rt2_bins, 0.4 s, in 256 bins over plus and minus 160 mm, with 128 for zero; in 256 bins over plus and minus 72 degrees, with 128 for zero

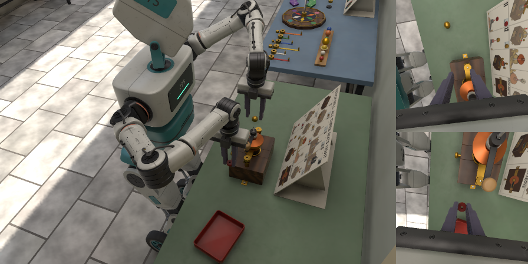R 387 -145 173, 0 2 -100, 100 1 0, 21. L 409 93 203, 0 4 -100, 100 0 0, 44. Base. Camera 650 -856 1093, -33 62 -71, 92 39 -8

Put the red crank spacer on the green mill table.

0 120 99 60 127 128 129 233 141 72 158 131 128 127 168 128 128 128
